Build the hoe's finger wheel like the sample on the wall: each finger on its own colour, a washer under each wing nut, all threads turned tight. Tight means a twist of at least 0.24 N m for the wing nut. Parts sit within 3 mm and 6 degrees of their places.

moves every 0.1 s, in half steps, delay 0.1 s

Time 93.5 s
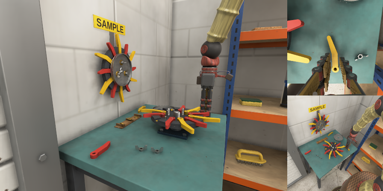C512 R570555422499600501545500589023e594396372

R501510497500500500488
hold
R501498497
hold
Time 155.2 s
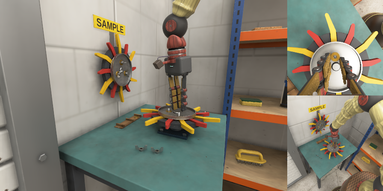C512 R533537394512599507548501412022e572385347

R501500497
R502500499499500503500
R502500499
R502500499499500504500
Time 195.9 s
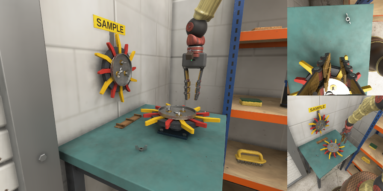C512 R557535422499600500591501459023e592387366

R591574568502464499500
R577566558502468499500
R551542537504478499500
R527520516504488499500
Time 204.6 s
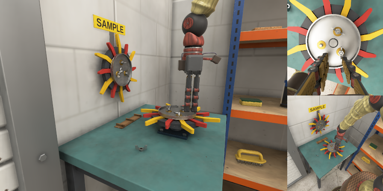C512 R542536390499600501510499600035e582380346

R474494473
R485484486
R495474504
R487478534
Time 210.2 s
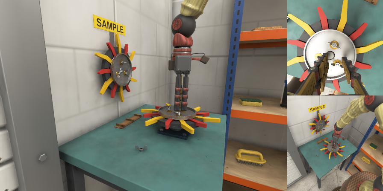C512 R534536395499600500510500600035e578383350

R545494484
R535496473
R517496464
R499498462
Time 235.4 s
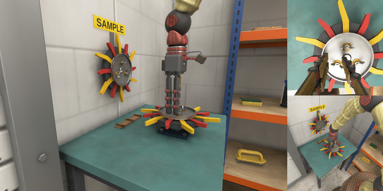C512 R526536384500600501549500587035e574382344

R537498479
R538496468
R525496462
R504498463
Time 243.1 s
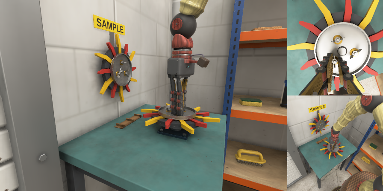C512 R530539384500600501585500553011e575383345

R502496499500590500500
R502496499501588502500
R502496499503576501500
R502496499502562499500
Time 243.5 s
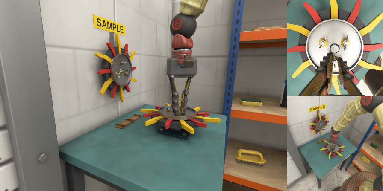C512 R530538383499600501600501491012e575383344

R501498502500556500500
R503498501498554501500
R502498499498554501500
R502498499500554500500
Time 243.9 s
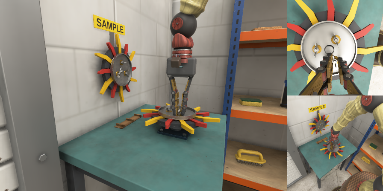C512 R530538383500600501588501452012e575383344

R502500499500554500500
R502500499501552502500
R502500499501534502500
hold
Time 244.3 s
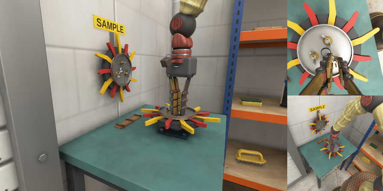C512 R530538383500600501564501423012e575383344

hold
R502498499500500500500
hold
hold
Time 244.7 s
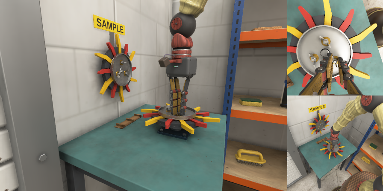C512 R530538383500600500564500423012e574383345

hold
R502496499500500500500
hold
hold
hold
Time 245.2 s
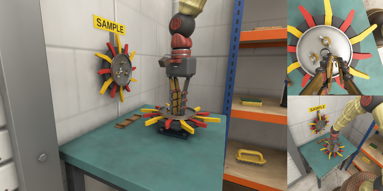C512 R530538383501600500565499424012e574383345

R502496499501502502512
hold
hold
hold
hold
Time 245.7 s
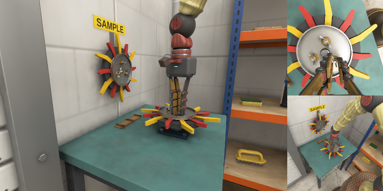C512 R530538384500600500565500424014e575383345

hold
hold
hold
hold
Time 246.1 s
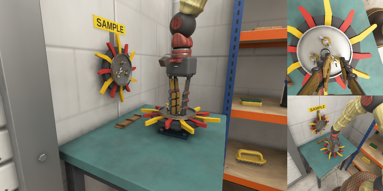C512 R530538384500600500564500423024e575383344

R501494497
R502486499501502502540
R494464500503504501540
R482438502502502499540
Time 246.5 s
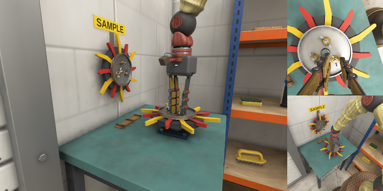C512 R530535384500600501563501422024e576381343

R467420503500500500540
R459416504500500500540
R465416504500500500540
R481420500500500500540
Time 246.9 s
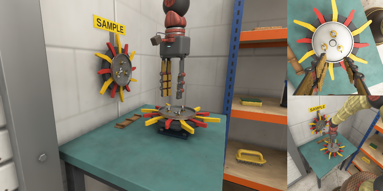C512 R522518384500600501563501422053e579374338

R496434499498500501537
R502456499
R504480499
R500492500
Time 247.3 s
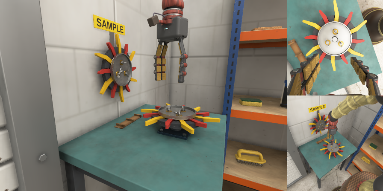C512 R522508384499600501563501422089e582370335

hold
hold
hold
R504496499
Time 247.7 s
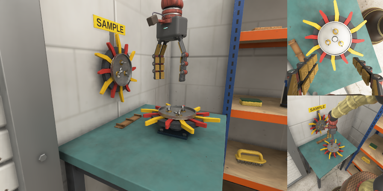C512 R521508384499600500563501422090e582370335

hold
hold
hold
hold
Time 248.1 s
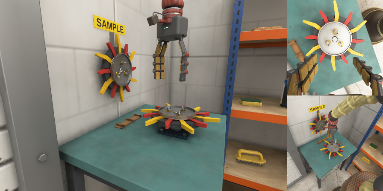C512 R521508385499600500563501422090e582370335

hold
hold
hold
hold
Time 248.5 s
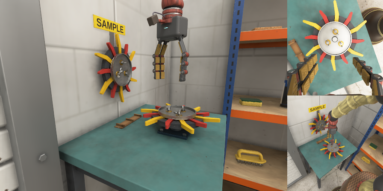C512 R521508385499600500563501422090e582370335

done
